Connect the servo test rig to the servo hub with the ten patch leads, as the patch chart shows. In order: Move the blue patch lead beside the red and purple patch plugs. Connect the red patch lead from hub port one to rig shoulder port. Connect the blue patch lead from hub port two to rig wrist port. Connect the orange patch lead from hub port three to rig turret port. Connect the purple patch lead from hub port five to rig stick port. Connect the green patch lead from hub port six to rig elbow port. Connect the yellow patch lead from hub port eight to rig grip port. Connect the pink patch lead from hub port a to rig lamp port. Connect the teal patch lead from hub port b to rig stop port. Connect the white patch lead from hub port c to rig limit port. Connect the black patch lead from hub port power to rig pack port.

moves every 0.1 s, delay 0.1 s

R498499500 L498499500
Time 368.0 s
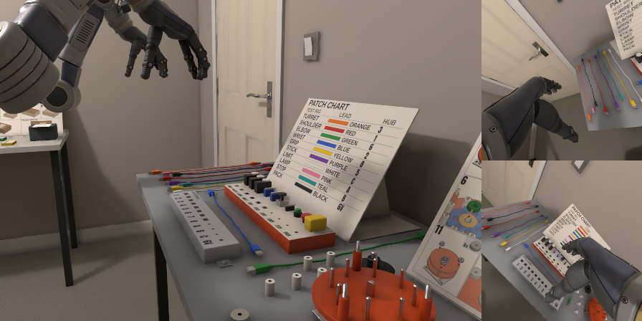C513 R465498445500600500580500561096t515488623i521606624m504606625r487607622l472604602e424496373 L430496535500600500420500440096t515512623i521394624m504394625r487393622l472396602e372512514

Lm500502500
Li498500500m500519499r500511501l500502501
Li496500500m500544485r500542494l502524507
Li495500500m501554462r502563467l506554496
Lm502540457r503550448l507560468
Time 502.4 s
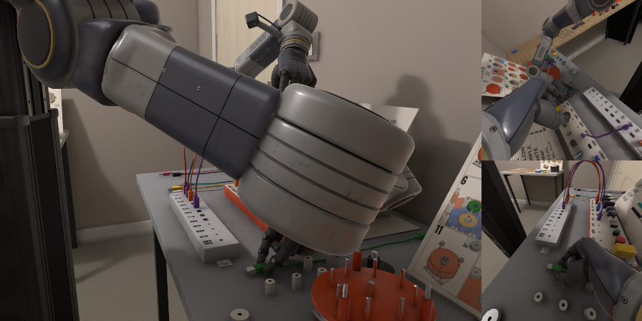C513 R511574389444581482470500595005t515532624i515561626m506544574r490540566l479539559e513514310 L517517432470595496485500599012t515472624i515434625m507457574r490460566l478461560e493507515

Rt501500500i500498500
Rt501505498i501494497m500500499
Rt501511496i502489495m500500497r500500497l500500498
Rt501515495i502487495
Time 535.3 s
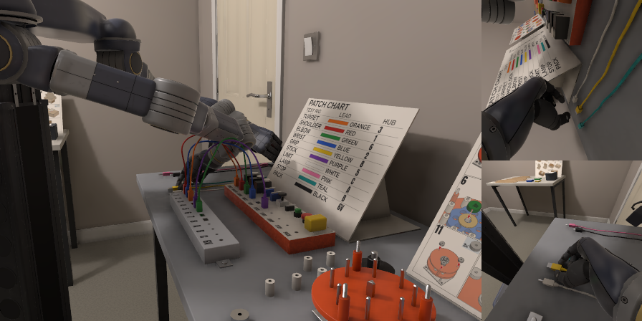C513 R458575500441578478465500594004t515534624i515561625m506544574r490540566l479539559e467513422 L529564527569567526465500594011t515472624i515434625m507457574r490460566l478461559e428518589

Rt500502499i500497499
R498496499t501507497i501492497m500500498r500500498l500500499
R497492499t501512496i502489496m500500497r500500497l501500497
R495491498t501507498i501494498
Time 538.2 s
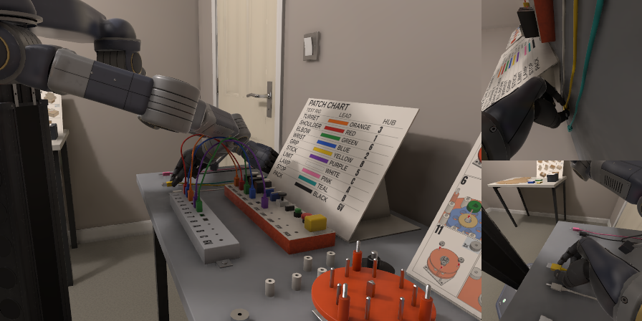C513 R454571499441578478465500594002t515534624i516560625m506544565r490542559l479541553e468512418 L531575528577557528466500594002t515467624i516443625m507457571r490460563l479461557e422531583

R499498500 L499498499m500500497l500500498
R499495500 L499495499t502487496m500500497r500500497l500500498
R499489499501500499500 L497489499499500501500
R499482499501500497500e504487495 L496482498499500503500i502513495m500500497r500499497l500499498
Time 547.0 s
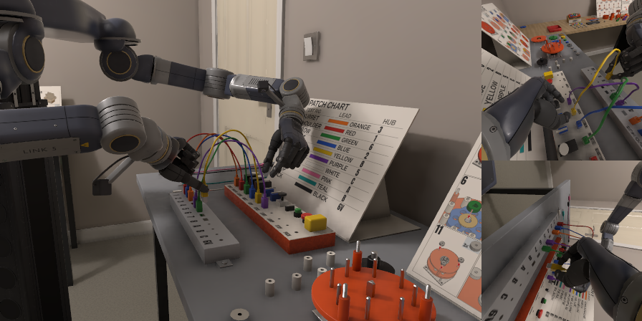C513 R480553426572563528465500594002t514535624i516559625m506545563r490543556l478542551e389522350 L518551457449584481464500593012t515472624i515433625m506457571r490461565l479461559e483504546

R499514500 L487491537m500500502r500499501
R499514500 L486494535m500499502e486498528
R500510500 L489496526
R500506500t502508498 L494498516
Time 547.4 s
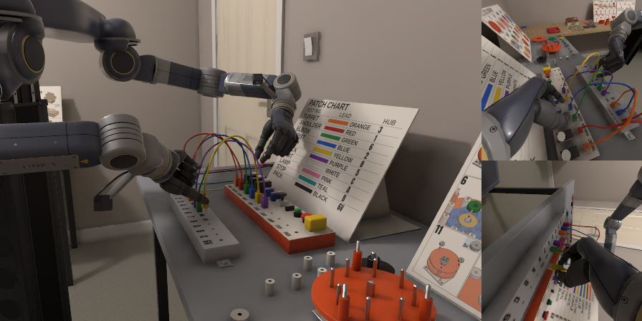C513 R480559426573563528464500593002t514535624i516559625m506545563r490543556l478542551e388526352 L513547472447582479464501593011t515472624i515434626m507457574r490460566l479461559e477504559

hold
R499500500 L499500501
hold
hold
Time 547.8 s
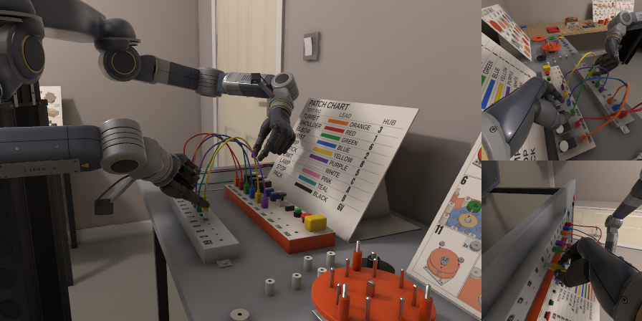C513 R480560426572563528465500593002t515535624i516559625m506545563r490543556l478542551e388526352 L512547475447582480465500594011t515472624i515434626m507456574r490460566l479461559e475504562

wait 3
R499501500
R500502500
R500503500
R499503500
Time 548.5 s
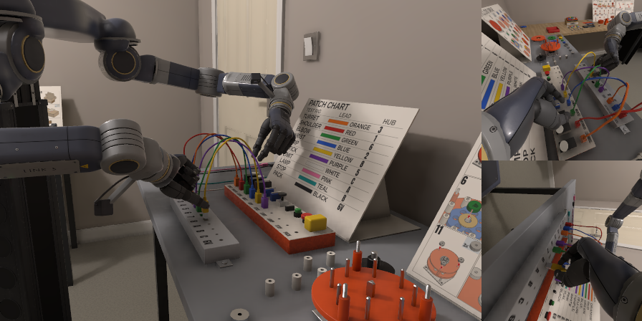C513 R481561426572563527465500594002t515535624i516559625m506545563r490543556l478542551e388527353 L512547475447582480465500594011t515472624i515434626m507456574r490460566l479461559e475504562

R499504500
R499505500
hold
Rt502509497
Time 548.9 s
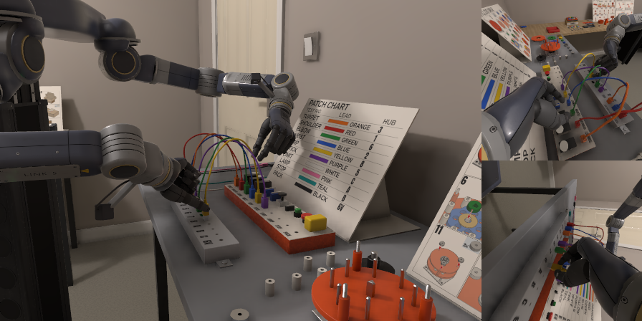C513 R481563426573563528465500593002t515535624i516559625m506545563r490543556l478542551e387528353 L512547475447582480465500594011t515472624i515434626m507456574r490460566l479461559e475504562

Rt503511497i502490497
Rt503513496i502488496
Rt503514495i502485495
Rt503516494i502483494
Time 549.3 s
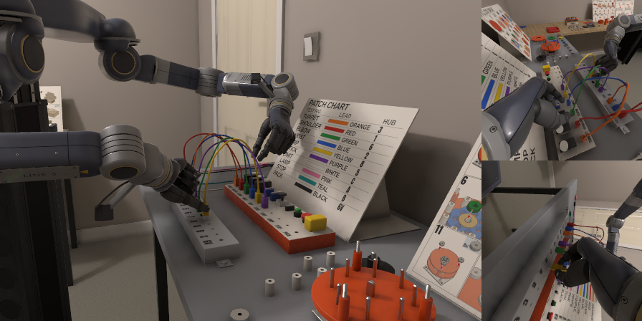C513 R481563426573563528465500594002t515536624i516560625m506545563r490543556l478542551e387528353 L512547475447582480465500594011t515472624i515434626m507456574r490460566l479461559e475504562

Rt504521492i504479492
R500502499t504525489i505474488
R501504498t505526488i505473487
R502506497t505526488
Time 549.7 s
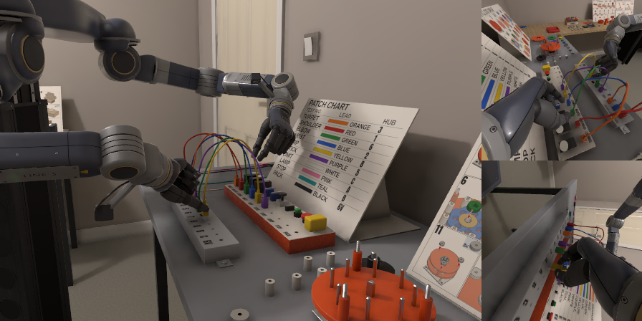C513 R480563426573563528464500593001t515537624i517559625m506545563r490543556l478542551e387528353 L512547475447582480465500594011t515472624i515434626m507456574r490460566l479461559e475504562

R501508497i505472487
hold
hold
R501504498
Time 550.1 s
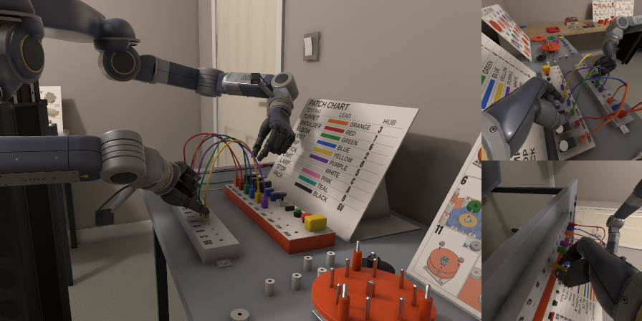C513 R481564425573563528464500593000t515537623i516560625m506545563r490543556l478542551e387529354 L512547475447582480465500594011t515472624i515434626m507456574r490460566l479461559e475504562

hold
hold
R501505498
R502506498e502499499
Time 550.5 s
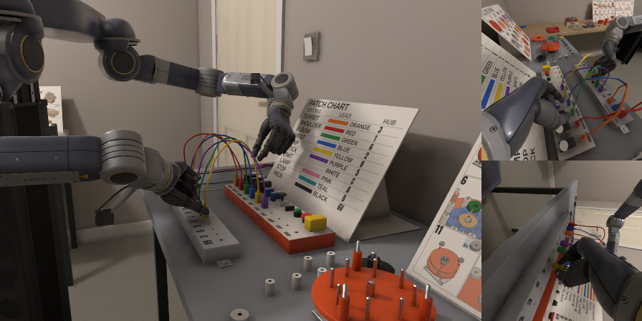C513 R481564425573563528464499593000t515537623i516560625m506545563r490543556l478542551e387529354 L512547475447582480465500594011t515472624i515434626m507456574r490460566l479461559e475504562

R502508497e502500499
R502510497e501502500
R502512496e501503502
R502511496e500503502
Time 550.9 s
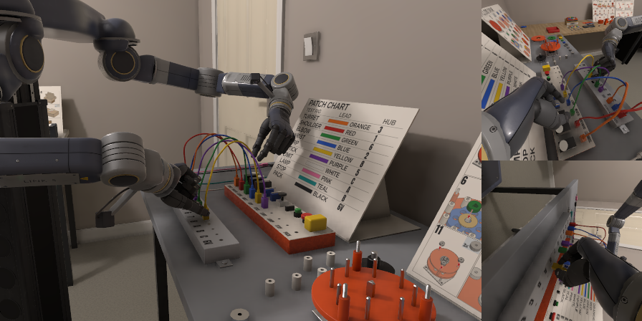C513 R481566425573563528464499593000t515538623i516560625m506545563r490543556l478542551e387529354 L512547475447582480465500594011t515472624i515434626m507456574r490460566l479461559e475504562

Rt504525489e501502501
hold
hold
R501505499t503513496i503484495
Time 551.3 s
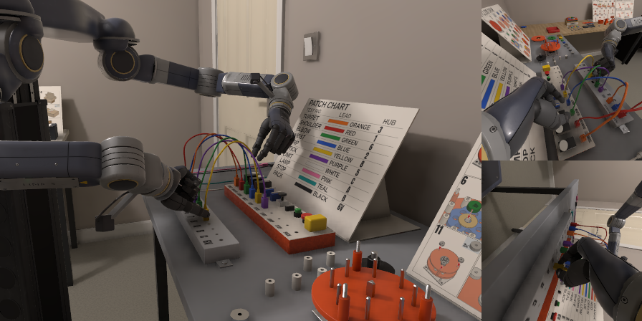C513 R481566425573562529464499593000t512539623i515561626m506545563r490543556l478542551e386529355 L512547475447582479465500594011t515472624i515434626m507456574r490460566l479461559e475504562

R499501501t501500500i500499500
R497499502t501499500i500501500
R495498502t501498500i500503500
R493497501t501498500
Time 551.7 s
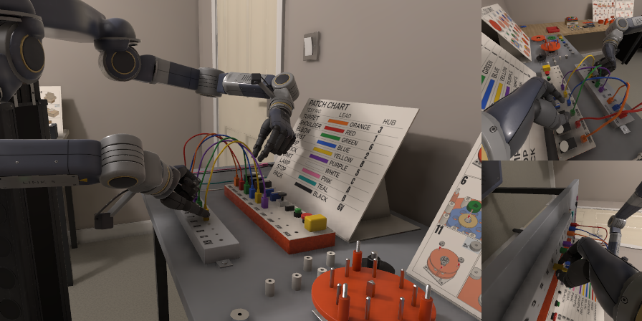C513 R480566425573563527465500594003t512536623i515562626m506545563r490543556l478542551e386529354 L512547474446582480465500594011t515472624i515434626m507456574r490460566l479461559e475504562

R492497501
Rt500501499 L498499501
hold
Rt500499500m500500501r500500501l500500501
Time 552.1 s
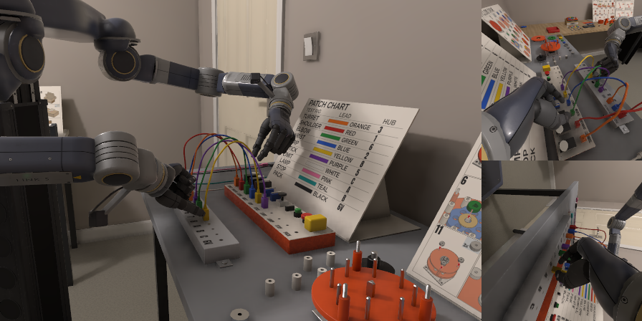C513 R478565425573563527465500594005t513534623i515564626m506545563r490543556l478542551e384528354 L512547475447582480465500593011t515472624i515434626m507456574r490460566l479461559e475503562

Rm500500502r500499501
R499499500l500499501 L499499500
R497497500500500501500 L498497500501500499500
R496494500499500503500t501499500i500499499m500500502r500500502l500500501 L498495500501500498500
R494489499497500506500t502498501m500499505r500498503l500500503 L498493499501500496500
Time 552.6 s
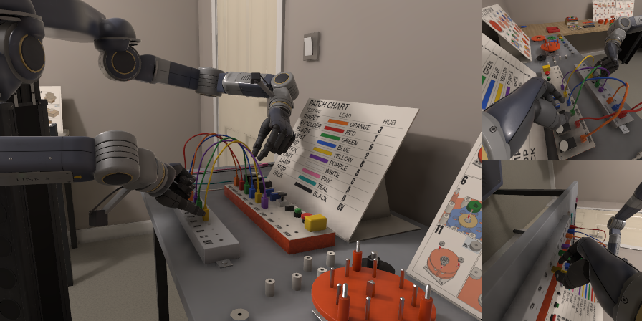C513 R478565425572564527465500594006t513533623i515565626m506545564r490542557l477541552e384528354 L512546475447582480465500594011t515472624i515434626m507456574r490460566l479461559e475503562

R491484500496500509500m500500504r500498506l501500503e514476485 L498489498502500494500
R489479502496501512500t501498501m500499506r500499505l501498505e519469483 L497486498503500492500
R487477505495500513500m500499505r500500504l501498503e523467484 L496484498503500491500t500501500i500501500
R486475512495500513500r500500502l501499503e529467488 L496484498503500491500t501496500i501506499
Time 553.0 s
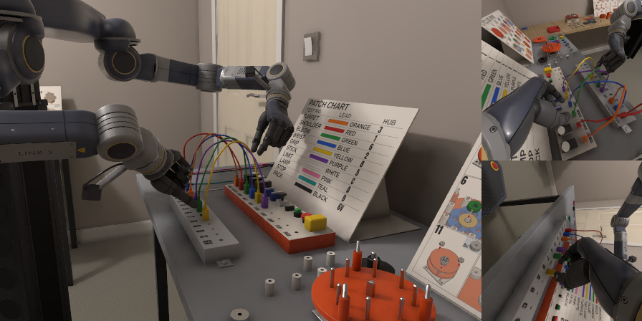C513 R474559425563574524465500594008t515531624i516564625m507544570r490540563l478540556e390518348 L512542474454587483465500594011t515472624i515434626m507456574r490460566l479461559e474499564

R486474520495500513500m500500502r500500502e535467491 L497484497503500491500t500498500i500502500
R487473527495500513500e543468495 L497484497503500492500t500495499i500506499m500500499r500500499
R487472532496500512500l500500501e548467501 L497484498503500492500t500501500i500498500m499500500r499500500
R488472535496500512500e551465505 L496484498503500491500i500498500
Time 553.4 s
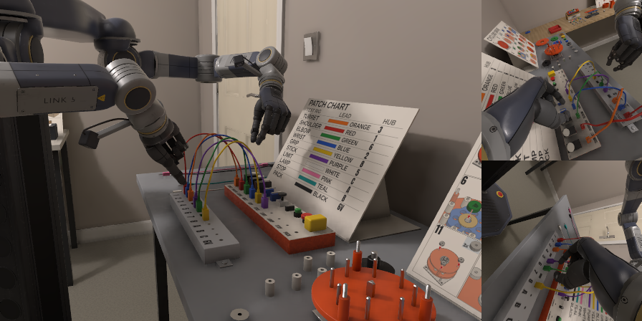C513 R468548433546587517465500594008t515531624i516564625m507543574r490540566l479539559e405503344 L511536473466593487465500594007t515469624i515438625m507456574r490460566l479461559e474492566

R487472535496500512500 L496484498503500491500m500500501r500500501
R488475532497501510500 L496486498503500492500e499483500
R491479527497501508500 L497488498503500493500e500483498
R493485519498500506500 L497491498502500495500e500488498
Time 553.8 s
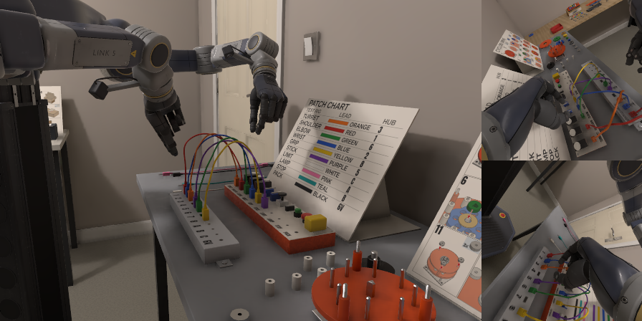C513 R462536447531594511465500594008t515531624i516564625m507543574r490540566l479539560e426488348 L510529472479597492465500594009t515470624i516437625m506456575r490460566l479461559e473484567

R495490512499500504500 L498494499501500497500
R497495505500500502500
hold
R499500500
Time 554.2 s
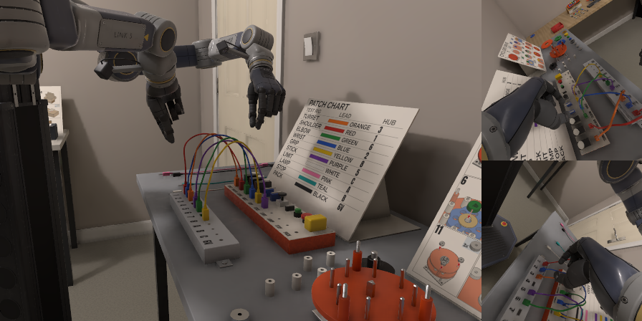C513 R460531453524597509465500594008t515531624i516564625m507543574r490540566l479539560e434483353 L510526472484599494465500594009t515470624i516437625m506456575r490460566l479461559e472480567

hold
hold
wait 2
R500500499
hold
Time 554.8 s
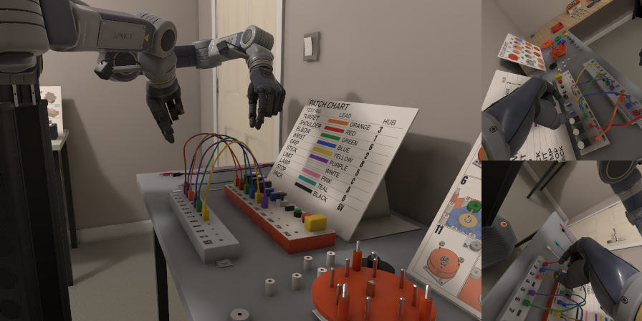C513 R460532453524597509465500594008t515531624i516564625m507543574r490540566l479539560e434483353 L510527472484599494465500594009t515470624i516437625m506456575r490460566l479461559e472480567

R499500500
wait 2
B502499504
R499500500 B508497516
B517494533
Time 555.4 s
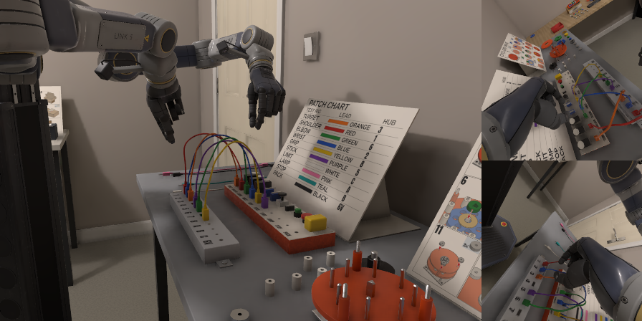C513 R460532453524597509464500593008t515531624i516564625m507543574r490540566l479539560e435483353 L510526472484599494464500593009t515470624i516437625m506456575r490460566l479461559e472480567

B526491548
B531489559
B534488564
B534489564
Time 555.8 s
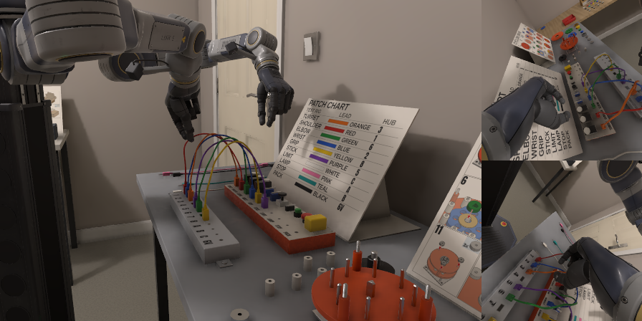C513 R472532459523597513452500588008t515531624i516564625m507543574r490540566l479539560e460483356 L519527484485599492452500588009t515470624i516437625m506456575r490460566l479461559e468481573

B531490560
B525491550
B518493535
B509497518
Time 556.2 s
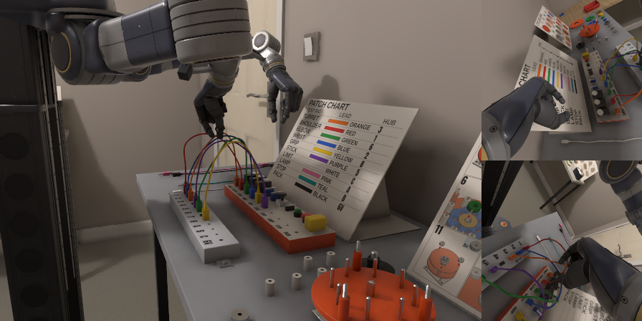C513 R486532468520597516437500578008t515531624i516564625m507543574r490540566l479539560e493483365 L528527502486598489437500577009t515470624i516437625m506456575r490460566l479461559e461480580

hold
hold
hold
hold
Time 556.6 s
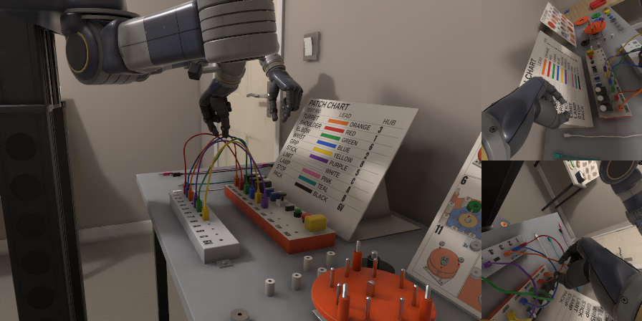C513 R488532470520597517434500575008t515531624i516564625m507543574r490540566l479539560e498483367 L528526505487599489434500575009t515470624i516437625m506456575r490460566l479461559e460480581

hold
hold
hold
hold
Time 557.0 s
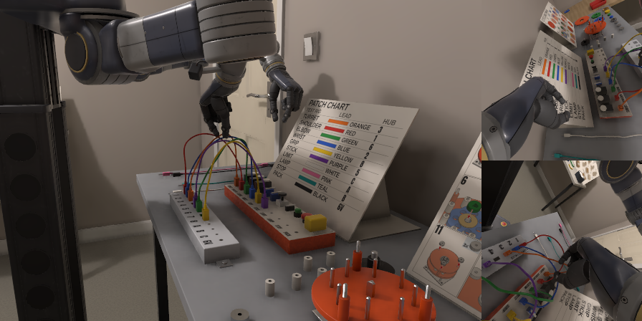C513 R488532470519597517435500576008t515531624i516564625m507543574r490540566l479539560e498483367 L529527505487598489434500575009t515470624i516437625m506456575r490460566l479461559e460481581

hold
R498500500 L499500500
R494501502499501501500 L496502503501501499500
R487503505498503503500 L491504508502502497500
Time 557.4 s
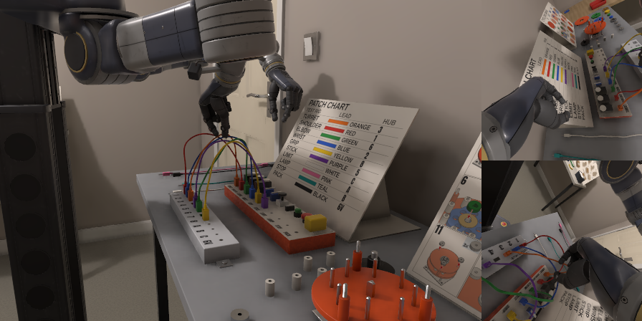C513 R488532470520597517435500576008t515531624i516564625m507543574r490540566l479539560e498483367 L528527505487599489434500575009t515470624i516437625m506456575r490460566l479461559e460480581

R477505509497506505500 L485507516503504494500
R467508513496509507500e512482521 L479510522505506491500
R459510517495512509500e515474531 L474513528506507489500
R454511519494513511500e518474541 L470515532507508488500e454510516
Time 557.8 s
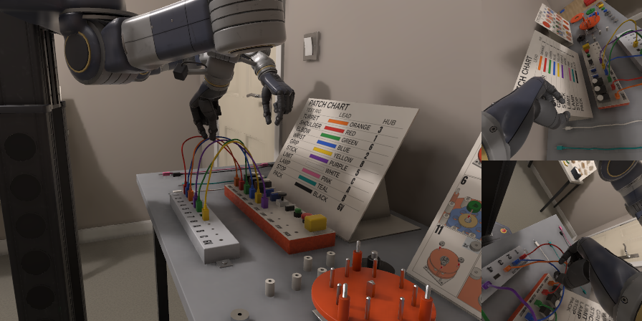C513 R478534474513598511441499581008t515531624i516564625m507543574r490540566l479539560e502478373 L523530511495600494439501579009t515470624i516437625m506456575r490460566l479461559e452483586

R453512520494513512500e517475551 L469516533507508488500e451512513
R456513522494512512500e515478557 L469516532508508488500e449516510
R465514527494510512500e513492559 L470517532508508488500e446519506
R476514533494508512500e512508555 L470517532507509488500e444521501
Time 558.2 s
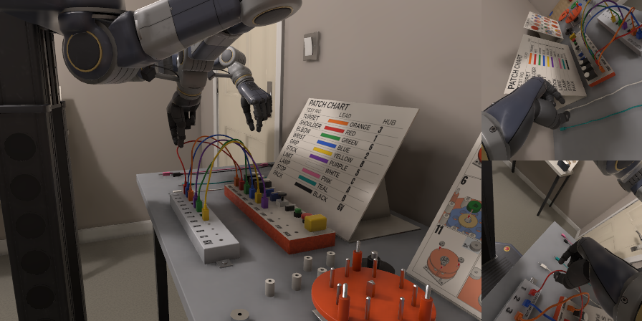C513 R458540482497600500458499591008t515531624i516564625m507543574r490540566l479539560e509466395 L511537526514599505450503586009t515470624i516437625m506456575r490460566l479461559e430488592

R487516540495505512500e511525548 L472517532507508488500e443523494
R496518545496502512500e509537543 L477517532508507488500e447525490
R501518548496501511500 L487518531508506488500e457526488
R503518549497501511500 L498519530507505487500e470525487
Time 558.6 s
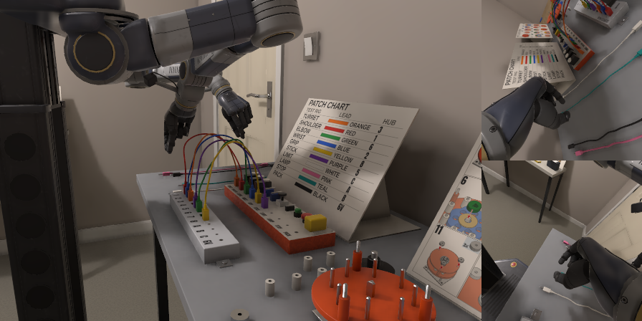C513 R451547500479597492465500594008t515531624i516564625m507543574r490540566l479539560e514475418 L499545542534593513461502592009t515470624i516437625m506456575r490460566l479461559e404499590

R503519550497500512500 L511521530506503487500
R503519550497500512500 L521521530506501487500
R504519550496501511500e484540540 L526521530506500487500
R504518549496501511500e479532542 L526521529505500486500
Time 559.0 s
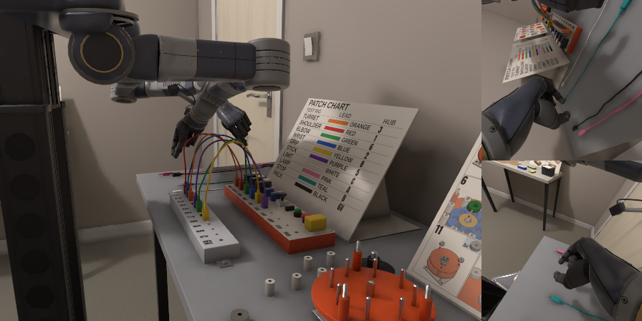C513 R452556522461591486465500594008t515531624i516564625m507543574r490540566l479539560e512497435 L504554556552583519465500594009t515470624i516437625m506456575r490460566l479461559e396511585

R503516544497501510500e477527538 L523519526505500487500
R502514537498501508500e476522533 L520516522505500490500
R502510526499501506500e480515526 L515510514504500493500
R501506515499501503500 L508506508502500495500
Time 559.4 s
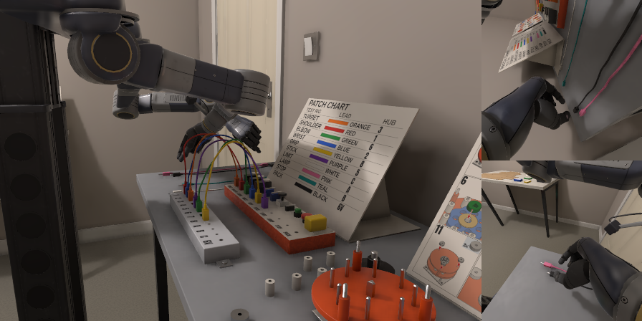C513 R452563542448583481466500594008t515531624i516564625m507543574r490540566l479539560e502509453 L516562568566571524465500594009t515470624i516437625m506456575r490460566l479461559e399524581

R501502506500501501500 L503502503
R500500501
hold
hold
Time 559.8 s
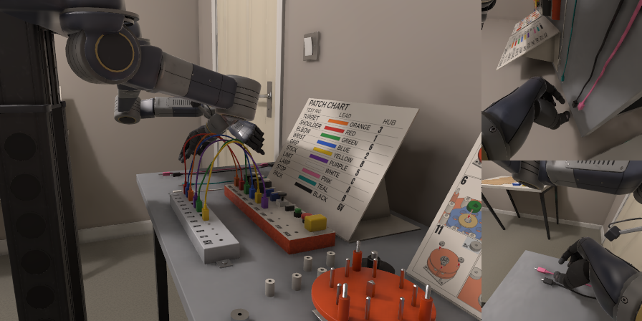C513 R453565546445581480466500594008t515531624i516564625m507543574r490540566l479539560e499511457 L518564571569567526465500594009t515470624i516437625m506456575r490460566l479461559e400527579

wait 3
R499498498 L500499498
hold
L500499498
hold
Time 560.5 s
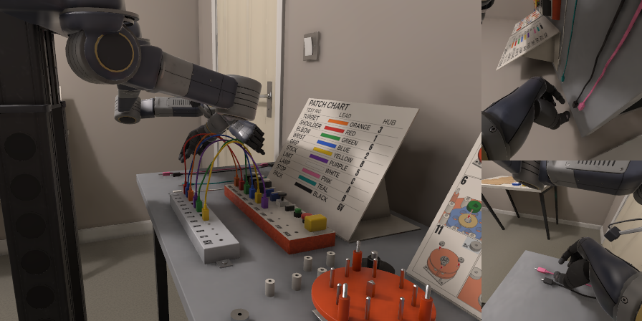C513 R453564546445581481466500594008t515531624i516564625m507543574r490540566l479539560e499511456 L518564570569567526465500594009t515470624i516437625m506456575r490460566l479461559e400527579

hold
R493503497500500501500 L499503500501500498500
R487507495499501502500 L500507501502500496500
R480511493499502502500 L500512502502500494500
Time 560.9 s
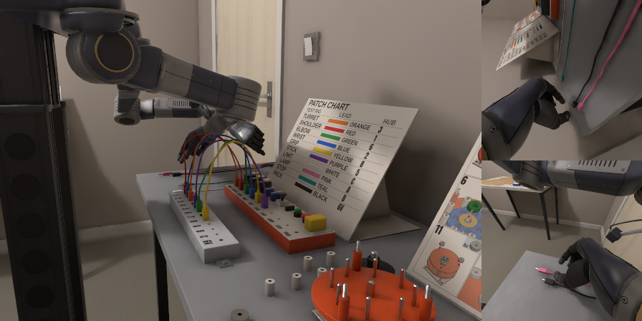C513 R451566546444580480467500594008t515531624i516564625m507543574r490540566l479539560e499511456 L519565571571566526465500594009t515470624i516437625m506456575r490460566l479461559e399528579

R476513493499502503500 L500516502502500493500
R479515493499502502500e497509498 L500517502502500494500e498517486
R486515495500501501500t501504500i500497500e497507499 L501516501502501496500t500497500i500503500
R494512498500501501500 L501513501t500496500i500504500
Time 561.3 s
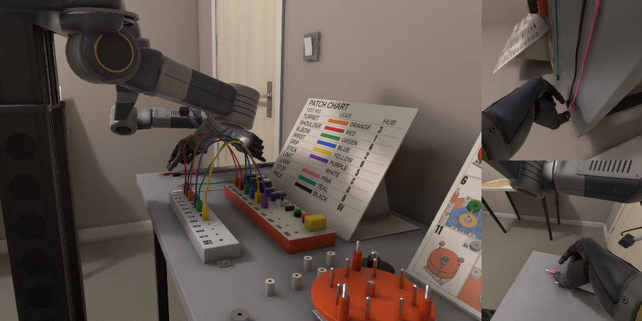C513 R442572543441578481469500595008t515531624i516564625m507543574r490540566l479539560e498516455 L519572572576558528466500594009t515470624i516437625m506456575r490460566l479461559e398535572

R498508499t500504500i500497500 L501508500t500496500
R499504499t500499500i500496500 L500503499t499497500i500504500
Lt499497500i500504500
Ri501496500 Lt500497500i501504500
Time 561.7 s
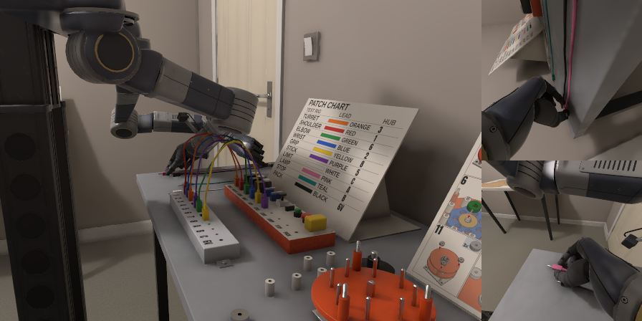C513 R441575543440578481470500595002t515534624i516559625m507543574r490540566l479539560e497518455 L520575572577557528466500594002t515466624i516441625m506456575r490460566l479461559e399538570

Ri501496500 Lt500499500i500502500
Ri501496500 Lt501494498i501507497m500500498r500500498l500500499
Rt500501500i500499500 Lt502488496i502512495m500500497r500500497l501500497
Rt500507498i500495498m500500499r500500499l500500499 Lt501486495i502513495m500500497r500500497
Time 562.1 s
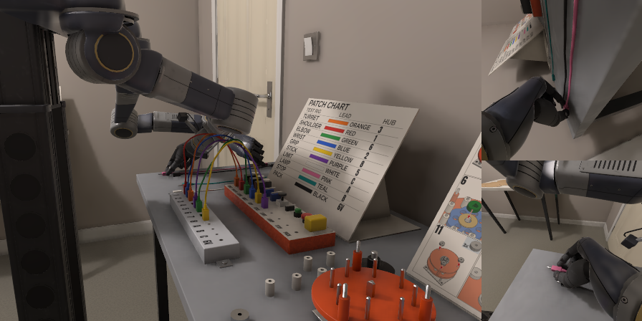C513 R441575543440578481470500595003t515532624i517556626m507543574r490540566l479539560e497518455 L520575572577558528466500594001t515465624i516443625m506456573r490460565l478461559e398538570

Rt501512496i501491496m500500497r500500497l501500497 Lm500500497r500500497l501499497
Rt501511497i501492497 Lm500500497r500500497
R500498499i502491497m500500497r500500497l501501497 L499497499t502487496i502513495m500500497r500500497l500500498
R500495499m500500497r500500497l501500498 L499495499t502488496m500500497r500500497l500500498
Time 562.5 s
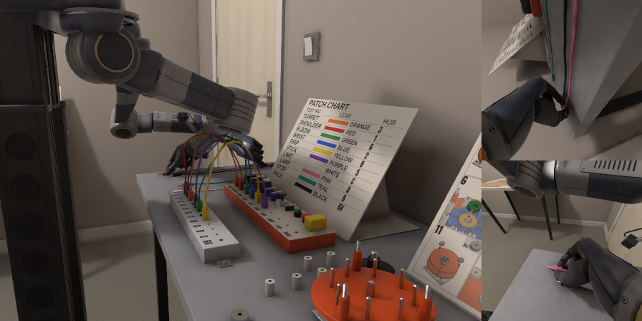C513 R441575543440578481470500595000t515534624i516556625m507544571r490540563l479539557e497518455 L520575572577558528466500594000t514464624i516443625m506456570r490460561l479460555e398538570

R500489499501500499500i502490496m500500497l500500498 L498489499500500501500
R500482498502500497500t501510497m500500497r500500497l500500498 L496482497499500503500m500500497r500499497l500499498
R501475495502500493500m500500497l500500498 L494474493498500506500
R502469492503500490500t501511497i501490496m500500497r500501497l500501498e515466496 L492469488497500509500m500500497l500499498e501468524
